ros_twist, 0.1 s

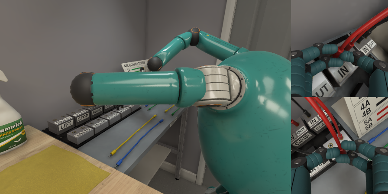R 551 41 976, 64 -10 -76, -32 -93 -15, 0, tips 0 -8 130, 12 10 133, -12 0 128. L 697 189 929, 67 -58 -46, -47 -82 33, 0, tips 0 9 129, 12 -10 130, -12 0 125. Base. Camera -116 666 1262, 65 -69 -33, -72 -70 3

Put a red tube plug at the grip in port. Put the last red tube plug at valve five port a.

right_twist: {linear: {x: 0.000, y: 0.000, z: 0.000}, angular: {x: 0.00, y: 0.00, z: 0.00}}
right_gripper: {position: 0.000}
right_thumb: {thumb_x: 0.000, thumb_y: 0.000, thumb_z: 0.000}
right_index: {index_x: 0.000, index_y: 0.000, index_z: 0.000}
right_middle: {middle_x: 0.000, middle_y: 0.000, middle_z: 0.000}
left_twist: {linear: {x: -0.008, y: 0.001, z: -0.016}, angular: {x: 0.00, y: 0.00, z: 0.00}}
left_gripper: {position: 0.000}
left_thumb: {thumb_x: 0.000, thumb_y: 0.000, thumb_z: 0.000}
left_index: {index_x: 0.000, index_y: 0.000, index_z: 0.000}
left_middle: {middle_x: 0.000, middle_y: 0.000, middle_z: 0.000}
cmd_vel: {linear: {x: 0.000, y: 0.000}, angular: {z: 0.00}}
